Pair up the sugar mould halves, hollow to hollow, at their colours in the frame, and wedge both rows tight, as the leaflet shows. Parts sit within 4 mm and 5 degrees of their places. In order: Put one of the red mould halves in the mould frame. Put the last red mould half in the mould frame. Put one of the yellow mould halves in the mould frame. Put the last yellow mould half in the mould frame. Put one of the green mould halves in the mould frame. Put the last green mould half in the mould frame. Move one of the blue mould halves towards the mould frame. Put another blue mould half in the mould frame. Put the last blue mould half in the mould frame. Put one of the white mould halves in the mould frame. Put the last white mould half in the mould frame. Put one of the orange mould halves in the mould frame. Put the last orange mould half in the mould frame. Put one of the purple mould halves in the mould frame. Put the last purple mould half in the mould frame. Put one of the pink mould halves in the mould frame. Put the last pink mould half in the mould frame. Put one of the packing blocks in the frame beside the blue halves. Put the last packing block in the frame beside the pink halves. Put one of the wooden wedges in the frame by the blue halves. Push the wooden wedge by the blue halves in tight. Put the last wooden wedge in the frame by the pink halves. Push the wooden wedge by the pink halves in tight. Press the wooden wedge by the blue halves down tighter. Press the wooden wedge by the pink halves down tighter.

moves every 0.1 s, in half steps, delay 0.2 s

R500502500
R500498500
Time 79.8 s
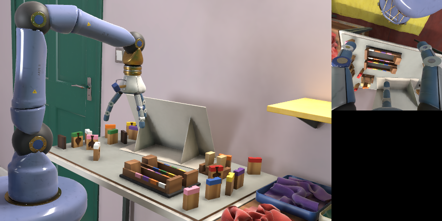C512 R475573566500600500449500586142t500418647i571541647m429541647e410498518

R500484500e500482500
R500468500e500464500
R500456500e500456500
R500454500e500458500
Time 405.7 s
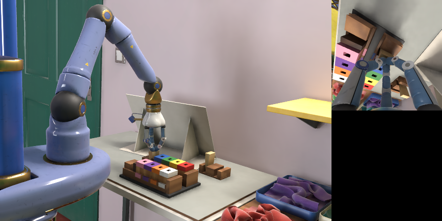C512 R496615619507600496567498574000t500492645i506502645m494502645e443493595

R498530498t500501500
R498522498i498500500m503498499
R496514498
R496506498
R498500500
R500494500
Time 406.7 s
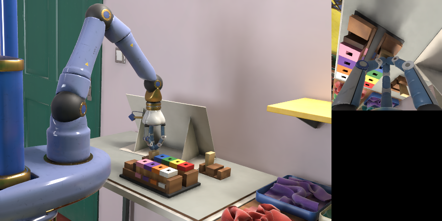C512 R496612619506600495567500574000t500490646i507503646m493502646e442492594

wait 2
Rt500498500
hold
Rt500498500
Rt500498500
Rt500498500
Rt500498500
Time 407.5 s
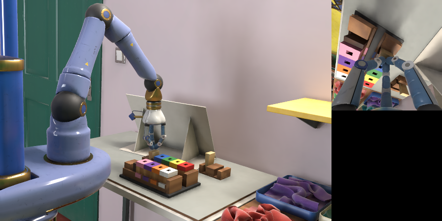C512 R496612619506600495567500574002t500487646i507502646m494501646e442492594

Rt500498500
Rt500498500
Rt500498500
Rt500498500
Rt500498500
Rt500497500
Rt500497500
Rt500497501
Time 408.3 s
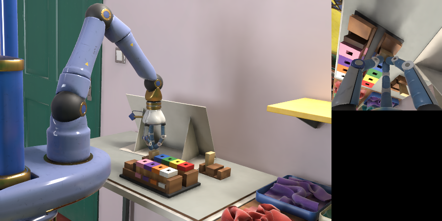C512 R496612619506600495567500574005t500482646i507502646m494501646e442492594

Rt500496501
hold
Rt500497500
Rt500497500
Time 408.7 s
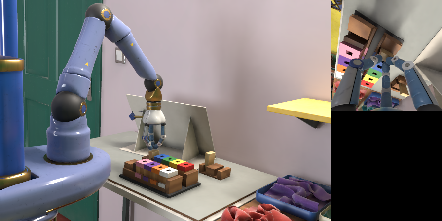C512 R496612619506600495567500574008t500478647i507502646m494501646e442492594

R500504502t500492501
R504504506t500491501
R507504510t500491501
R509506513t500492500
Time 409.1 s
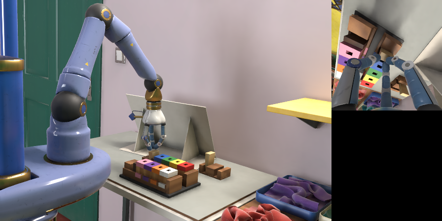C512 R496612619506600495567500574012t500472647i507502646m494501646e442492594

R511506513t500492500
R513506513t500492500
R511504511t500491500
R508504508t500491500
